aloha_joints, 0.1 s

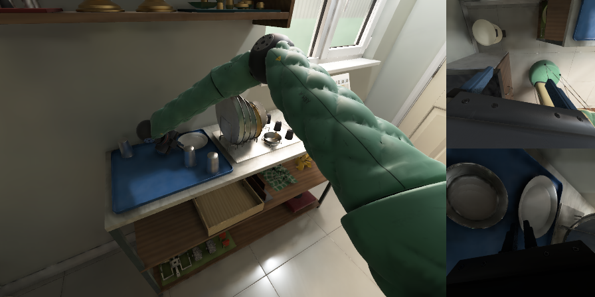R joints 105 3 -128 86 -104 79 42, 869 48 35, 44 -47 -77, 52 -56 64, 13. L joints 93 97 -69 132 -74 108 -142, 444 529 309, 0 0 -100, 0 -100 0, 110. Torso joints 639. Base. Camera 145 -11 571, 77 -17 -62, -21 -98 1
[1.626, 1.690, -1.205, 2.306, -1.292, 1.882, -2.483, 1.00, 1.840, 0.057, -2.235, 1.500, -1.813, 1.384, 0.740, 0.12, 0.639, 0.000, 0.000, 0.000]

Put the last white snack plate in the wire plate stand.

[1.626, 1.691, -1.204, 2.307, -1.292, 1.882, -2.483, 1.00, 1.823, 0.064, -2.232, 1.490, -1.831, 1.383, 0.735, 0.12, 0.639, 0.000, 0.000, 0.000]
